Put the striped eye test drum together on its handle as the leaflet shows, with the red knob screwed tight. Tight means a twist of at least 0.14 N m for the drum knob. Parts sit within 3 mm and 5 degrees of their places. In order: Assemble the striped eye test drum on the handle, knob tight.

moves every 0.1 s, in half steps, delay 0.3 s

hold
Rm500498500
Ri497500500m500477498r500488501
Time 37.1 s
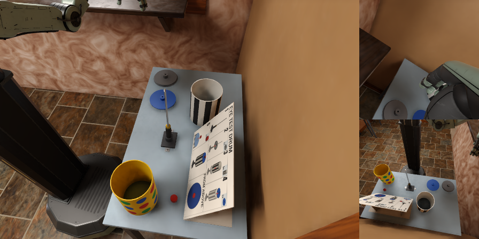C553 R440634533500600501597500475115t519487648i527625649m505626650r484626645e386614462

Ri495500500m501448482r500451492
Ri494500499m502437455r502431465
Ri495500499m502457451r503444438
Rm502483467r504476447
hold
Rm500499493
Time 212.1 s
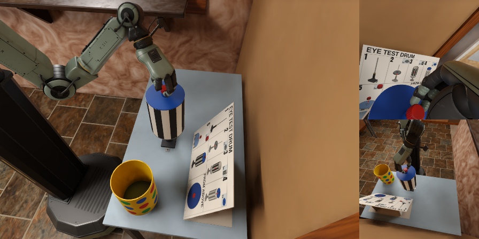C553 R486645396501600501563500422026t517531648i531576651m508577650r487552568e395635391

Rt502502500i500500501r500499506
hold
R500500500500492500500i500498500r500500502
R500500500500480500500
R500500500500460500500
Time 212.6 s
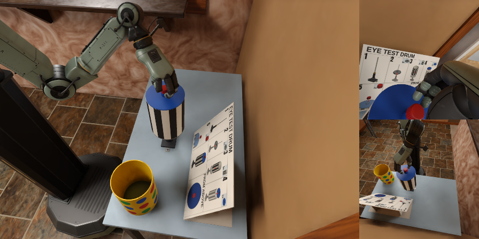C553 R486645396500600501563500423041t519526648i531587650m508585650r487548578e395635391

R501500498500438500500
R500500500500424500500
R500500500501420498500
R500500500503420499500
R500500500503420499500
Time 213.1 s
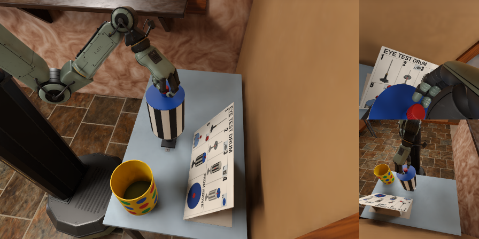C553 R486645396499600500587501451039t519527648i531585650m508585650r487548579e389637386

R502500501501422498500
R501500503500422500500
R499500502502420501500
R500498500502418501500
R500500500502416501500
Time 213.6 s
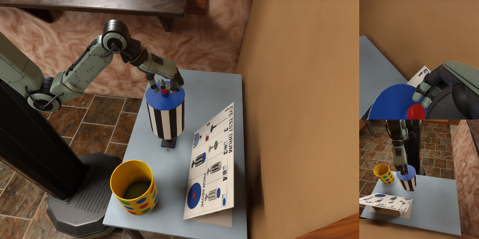C553 R486645397499600500597501525039t519527648i531585650m508585650r487548579e388638379

R500500500502422501500
R500498500502432501500
R500498500502448501500
R500500500502464501500
R498500499501480503500
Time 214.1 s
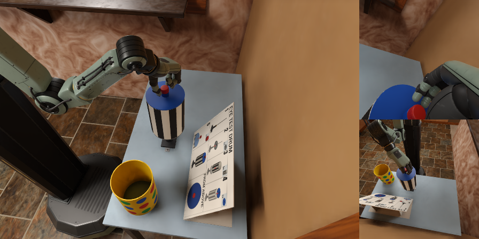C553 R485645397500600499547501588039t519527648i531585650m508585650r487548579e402633374

R498498499499492502500
R500498500
Rm500499500
Rt500503500i500497500m500495500
Rt500504500i500496500m500495500
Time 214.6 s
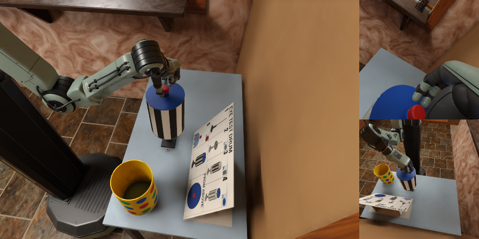C553 R485645397499600499530501595039t519527648i531585650m508585650r487548579e406631373

Rt500504500i500496500m500495500
Rt500504500i500496500m500495500
Rt500503500i500496500m500495500
Rt500499500i500496500m500495500
Rt500498500i500496500m500495500
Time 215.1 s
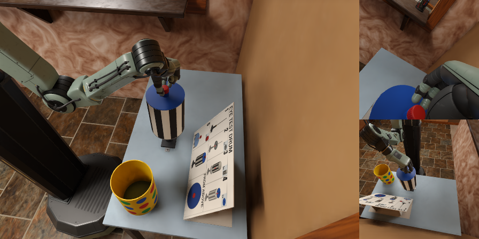C553 R485645397499600499530501595029t520531648i531580650m508579650r487548579e406631373

Ri500496500m500499499
Ri500496500m500500499
Ri500496500
Ri500496500
Rt500503500i499500500m500499500
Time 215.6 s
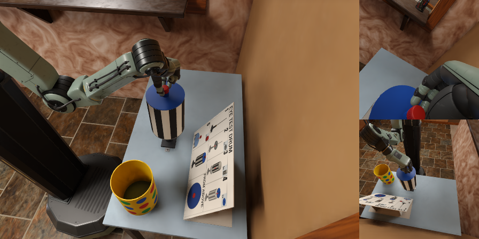C553 R485645398499600499530501595026t519530649i531574650m508575650r487548579e406631373

Rt500508499i499498499m500497499r500500498
Rt501510498i499496498m500495498r500500496
hold
Rt501509498i499495498m499495498r500500496
Ri499495499r500500497
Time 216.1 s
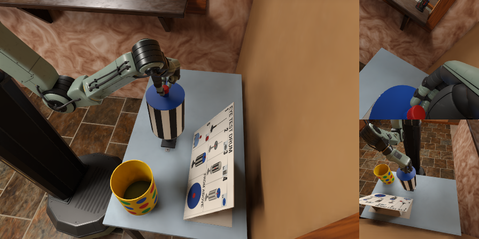C553 R485645397499600499530501595022t519532649i531573650m508575650r487548577e406631373

Rr500500497
Rr500501497
R500500500500510500500t501509498m500495498r500501497
R500500500500522500500t501510498i499494498r500501497
R501498498500538500500m500494498r500501497
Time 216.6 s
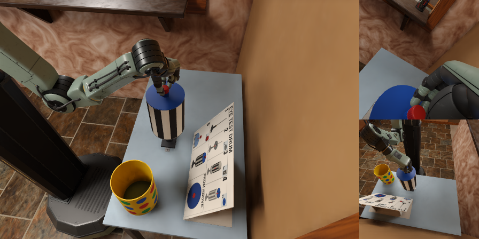C553 R485645397499600499530501595022t519533648i530572650m508575649r487549572e406631373

R501500498501552498500
R503500499501564498500t504512498m500492498r499502499
R502498496500572500500t505512497m499492497
R503500495498576499500m499491497
R503500495498576499500m499490496
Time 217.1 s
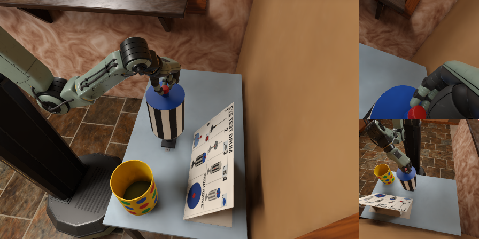C553 R485645398499600501570501571021t517533648i531570649m509576650r486551568e397635375

R502500496498576499500
R501500494498576499500
R499500493498576499500
R500500491498576499500
R498500490498576499500
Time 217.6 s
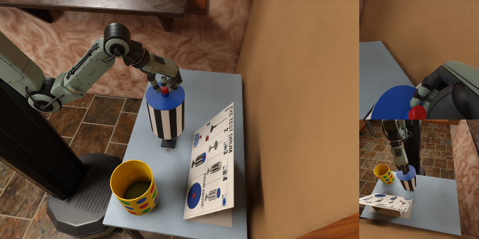C553 R486645398499600501599501514020t518534648i531570649m508577650r486552568e387638381

R497500492497576501500t506511498
R496500494499572502500
R496500495499566502500m500492497r500500499
R497500496499554502500t506511498
R496500498499540502500t507512498
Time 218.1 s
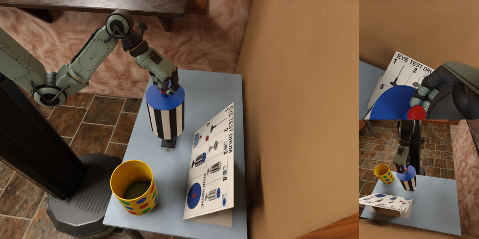C553 R487645396501600502584500446021t517533648i531572650m508574650r486552568e390637387

R496500498499524502500t508513497i498494498
R497500501i498492498
hold
R498500499499500502500
Rt509512497
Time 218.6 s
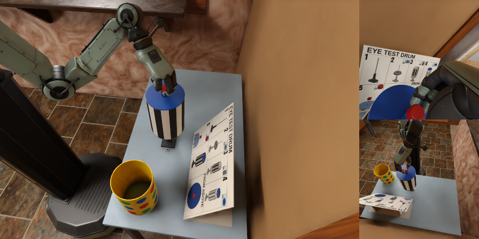C553 R486645396501600501563500423021t517533648i531573650m508573650r486552567e395635391

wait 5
Rt506511498m499494498
Rt503505499i499496499m500497499
Rt499500500i500501500m501500500
R497500501t500499500m500501500
hold
